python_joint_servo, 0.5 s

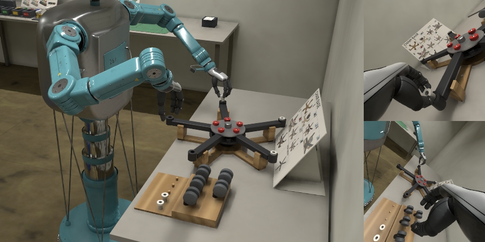R joints 61 57 -31 85 99 -96 -51, 473 -345 370, 0 0 -100, 26 97 0, 46, tips 15 16 125, 23 77 125, 6 77 126. L joints 59 75 -93 93 36 -4 49, 484 402 130, 21 -13 -97, -94 24 -24, 16, tips 15 -30 124, 24 -60 126, 6 -63 126. Torso joints 387. Base. Camera 864 -1445 941, -27 85 -46, 95 31 2
right.servo_j([1.068, 0.987, -0.543, 1.486, 1.736, -1.679, -0.896])
right.gripper.move(0.046)
right.move_thumb(0.015, 0.016, 0.125)
right.move_index(0.023, 0.077, 0.125)
right.move_middle(0.006, 0.077, 0.126)
left.servo_j([1.027, 1.306, -1.617, 1.617, 0.624, -0.073, 0.849])
left.gripper.move(0.016)
left.move_thumb(0.015, -0.030, 0.124)
left.move_index(0.024, -0.060, 0.126)
left.move_middle(0.006, -0.063, 0.126)
torso.move(0.387)
base.move(0.000, 0.000, 0.000)

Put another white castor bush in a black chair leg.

left.servo_j([0.984, 1.301, -1.579, 1.608, 0.604, -0.069, 0.858])
left.gripper.move(0.000)
left.move_thumb(0.015, -0.040, 0.122)
left.move_index(0.023, -0.055, 0.124)
left.move_middle(0.006, -0.058, 0.124)
